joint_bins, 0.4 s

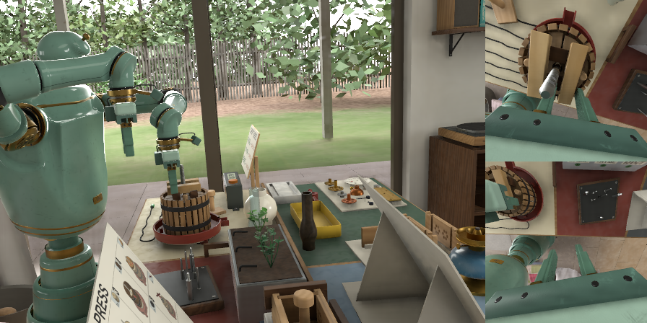R joints 137 58 -112 112 152 -116 60, 420 -286 1133, -1 0 -100, 49 -87 0, 36. L joints 101 -4 -97 77 126 -101 134, 454 -88 975, 0 0 -100, 38 -92 0, 36. Torso joints 319. Base. Camera 902 -1310 1332, -18 96 -22, 98 17 -7

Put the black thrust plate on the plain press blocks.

128 128 128 128 128 128 128 83 151 129 135 128 155 113 133 82 128 128 128 128
